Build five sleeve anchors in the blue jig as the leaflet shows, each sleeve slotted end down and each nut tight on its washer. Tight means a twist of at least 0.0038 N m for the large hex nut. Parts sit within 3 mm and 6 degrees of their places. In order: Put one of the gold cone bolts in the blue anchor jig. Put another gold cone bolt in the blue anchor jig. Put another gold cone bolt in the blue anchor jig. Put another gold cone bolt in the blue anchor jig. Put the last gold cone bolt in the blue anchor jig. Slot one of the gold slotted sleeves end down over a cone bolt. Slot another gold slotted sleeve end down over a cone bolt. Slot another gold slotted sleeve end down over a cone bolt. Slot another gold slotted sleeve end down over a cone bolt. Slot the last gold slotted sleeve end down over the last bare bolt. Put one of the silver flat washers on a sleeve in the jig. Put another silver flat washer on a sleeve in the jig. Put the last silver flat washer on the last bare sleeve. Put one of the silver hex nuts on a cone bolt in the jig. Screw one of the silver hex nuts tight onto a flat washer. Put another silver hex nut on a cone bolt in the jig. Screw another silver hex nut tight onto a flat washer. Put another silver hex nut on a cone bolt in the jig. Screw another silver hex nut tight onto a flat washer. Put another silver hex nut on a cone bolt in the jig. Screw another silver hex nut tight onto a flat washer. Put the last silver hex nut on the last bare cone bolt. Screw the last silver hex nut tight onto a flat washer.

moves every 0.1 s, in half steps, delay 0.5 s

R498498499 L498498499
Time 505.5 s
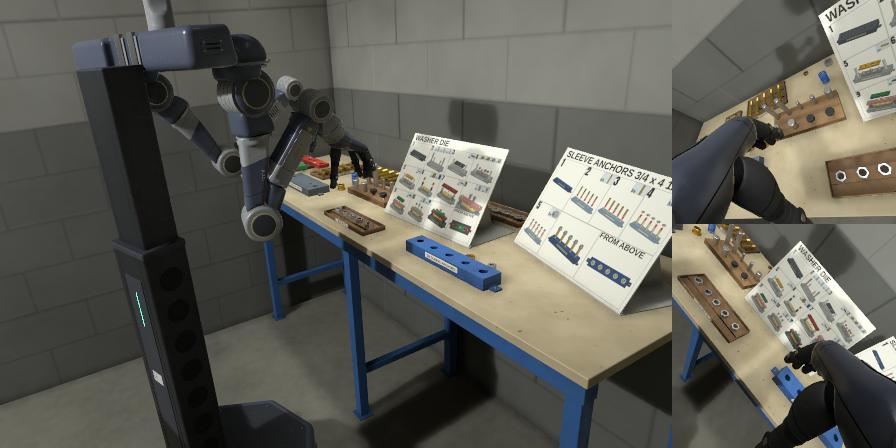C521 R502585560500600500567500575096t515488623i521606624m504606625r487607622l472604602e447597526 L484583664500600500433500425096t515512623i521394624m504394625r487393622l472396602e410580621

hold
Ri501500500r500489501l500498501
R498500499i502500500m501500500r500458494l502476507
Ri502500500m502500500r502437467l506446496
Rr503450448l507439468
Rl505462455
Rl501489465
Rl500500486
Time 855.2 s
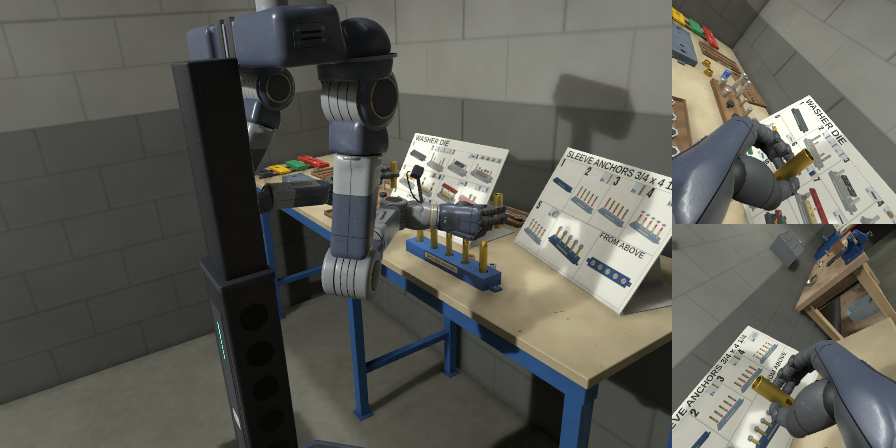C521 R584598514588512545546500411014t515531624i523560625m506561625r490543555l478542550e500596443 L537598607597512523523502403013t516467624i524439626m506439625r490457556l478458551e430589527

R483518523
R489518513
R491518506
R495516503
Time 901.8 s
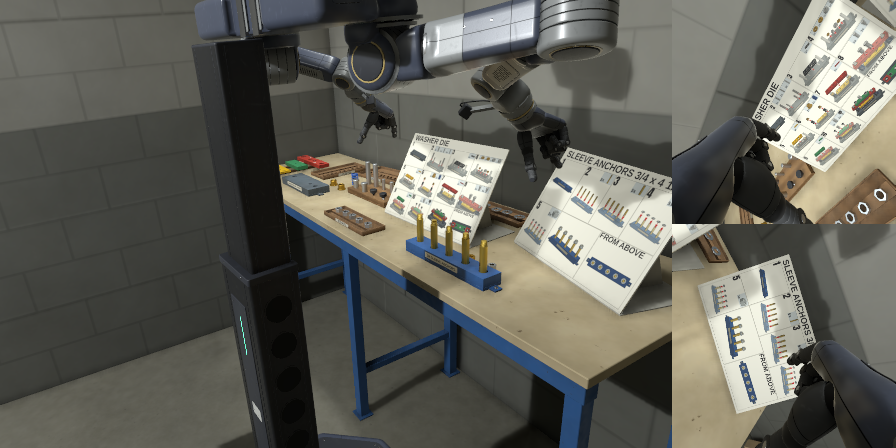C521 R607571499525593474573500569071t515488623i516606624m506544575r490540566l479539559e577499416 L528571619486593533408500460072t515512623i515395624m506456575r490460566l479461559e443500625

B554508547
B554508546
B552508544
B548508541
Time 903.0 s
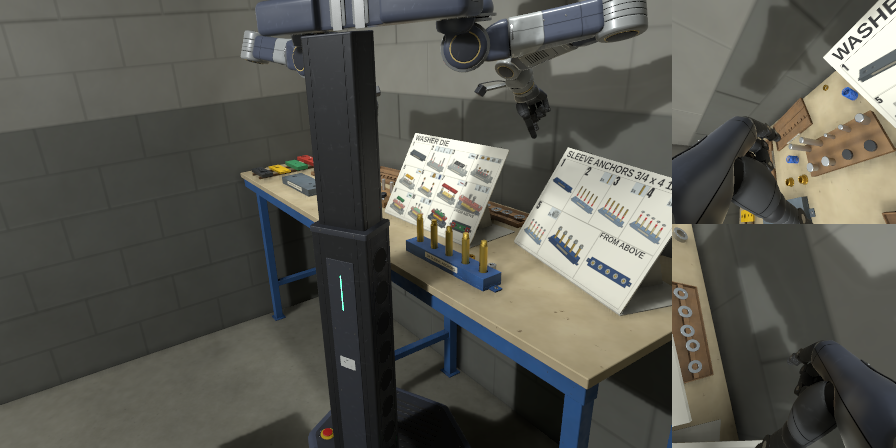C521 R639571600533593485541500591071t515488623i516606624m506544575r490540566l479539559e642499511 L520571681474593525430500428072t515512623i515395624m506456575r490460566l479461559e438500653

hold
hold
hold
hold
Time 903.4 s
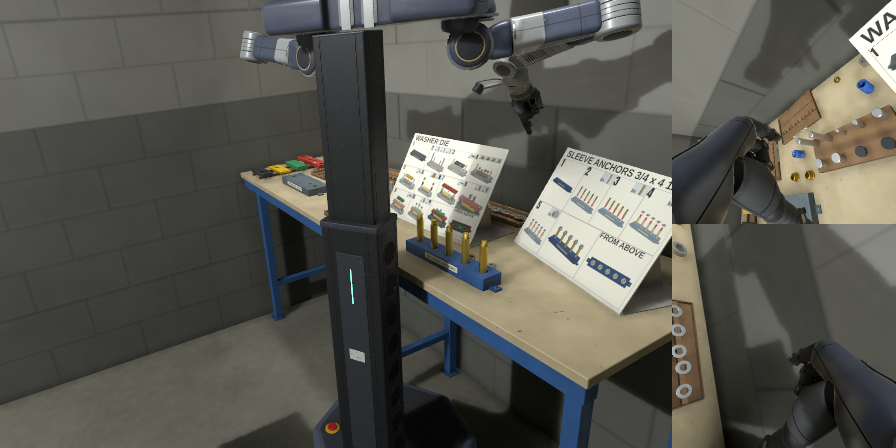C521 R640571612533593487537500593071t515488623i516606624m506544575r490540566l479539559e649499526 L517571688473593524434500425072t515512623i515395624m506456575r490460566l479461559e437500657

hold
hold
hold
hold
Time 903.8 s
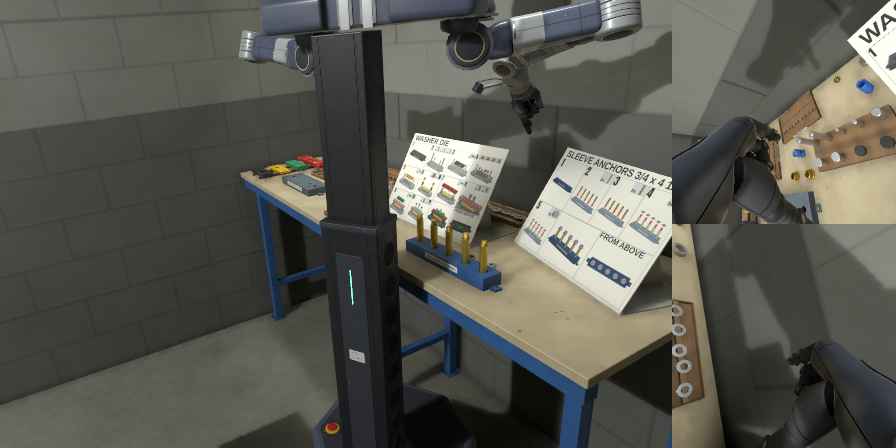C521 R640571611533593487537500593071t515488623i516606624m506544575r490540566l479539559e649499527 L517571687473593524434500425072t515512623i515395624m506456575r490460566l479461559e437500657

hold
hold
hold
hold
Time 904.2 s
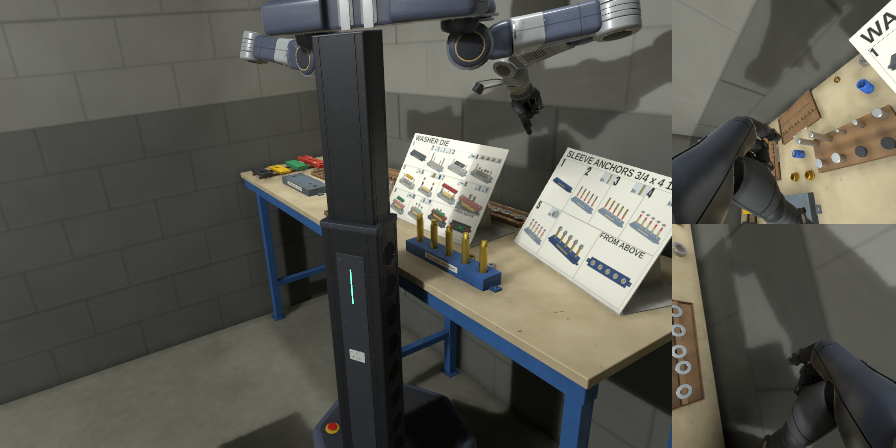C521 R640571612533593487537500593071t515488623i516606624m506544575r490540566l479539559e649499527 L517571688473593524434500425072t515512623i515395624m506456575r490460566l479461559e437500657

hold
hold
hold
hold
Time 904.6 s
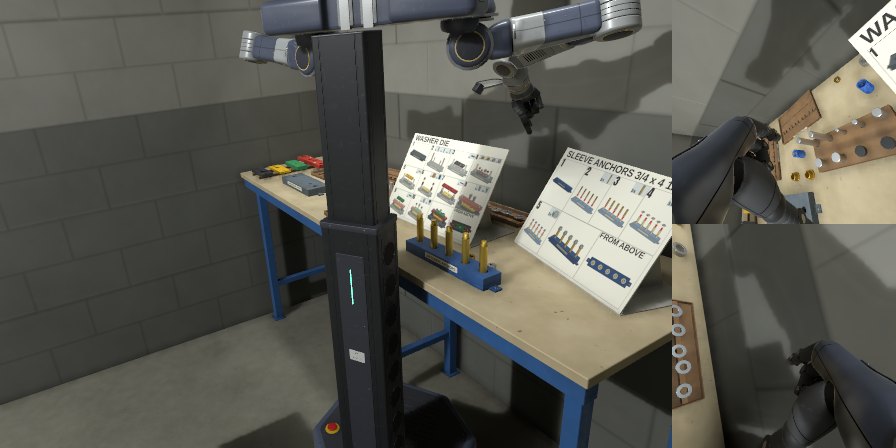C521 R640571611533593487537500593071t515488623i516606624m506544575r490540566l479539559e649499527 L517571688473593524434500425072t515512623i515395624m506456575r490460566l479461559e437500657

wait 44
R500502498500502502500
R502510500499512506500e504502518
R504524501496526511500e510502535
R507536503493538516500e512504551
R507546504492550520500e511506565
R507550504492564518500e509506582
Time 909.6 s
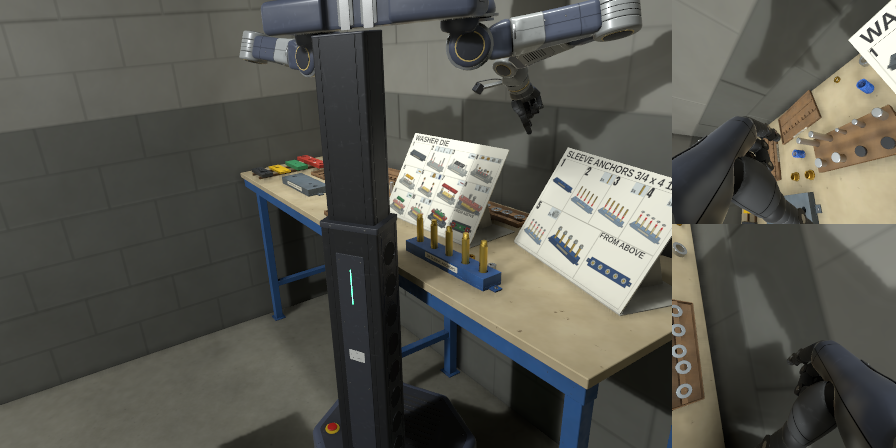C521 R640571612533593487537500593071t515488623i516606624m506544575r490540566l479539559e649499527 L517571688473593524434500425072t515512623i515395624m506456575r490460566l479461559e437500657

R505552503489572515500e505508591
R501548504490576509500e498508597
R497540505490580500500e491508603
R493532506488578493500e485512602
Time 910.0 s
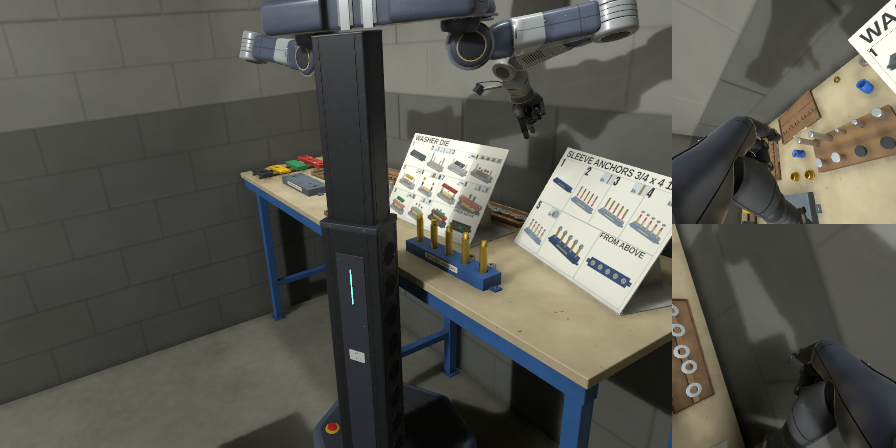C521 R641578612519596478557508582071t515488623i516606624m506544575r490540566l479539559e651500537 L517571688473593524434500425072t515512623i515395624m506456575r490460566l479461559e437500657

R489524507489572486500e478510598
R487516507492564481500e473508586
R489508507493552479500e472504572
R489504505495540481500
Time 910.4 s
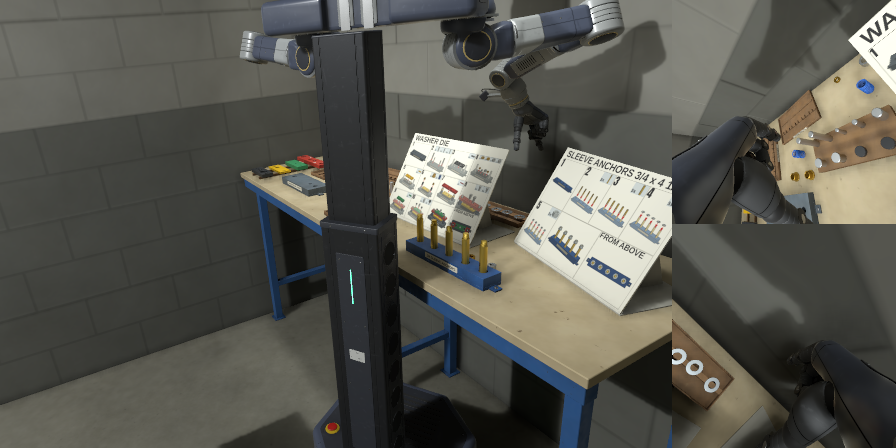C521 R641588613496595468587519545071t515488623i516606624m506544575r490540566l479539559e652501552 L517571688473593524434500425072t515512623i515395624m506456575r490460566l479461559e437500657

R490500502497530486500e482506539
R494498501498516492500
hold
hold
